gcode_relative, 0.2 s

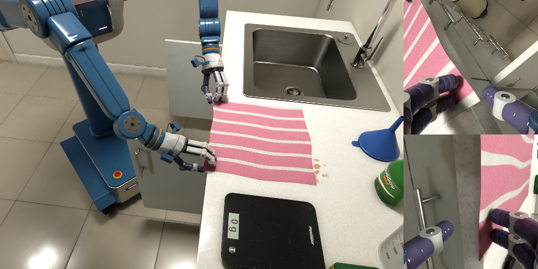R 782 27 900, 59 59 -55, 38 39 84, 37, tips 0 -26 146, 12 28 147, -12 28 147. L 594 216 913, 62 -37 -70, -77 -10 -63, 26, tips 0 21 146, 12 -21 147, -12 -24 147. Camera 1103 -272 1526, -50 43 -75, 62 78 4

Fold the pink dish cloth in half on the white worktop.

T1 G91 G1 X-1.9 Y-1.2 Z2.6 A0.0 B0.0 C0.0 S27.6
T1 M100 (thumb) 0.0 3.3 0.0
T1 M100 (index) 0.0 -2.8 0.0
T1 M100 (middle) 0.0 -2.8 0.0
T2 G91 G1 X-1.1 Y-3.0 Z1.8 A0.0 B0.0 C0.0 S16.8
T2 M100 (thumb) 0.0 -3.5 0.0
T2 M100 (index) 0.0 2.8 0.0
T2 M100 (middle) 0.0 2.9 0.0
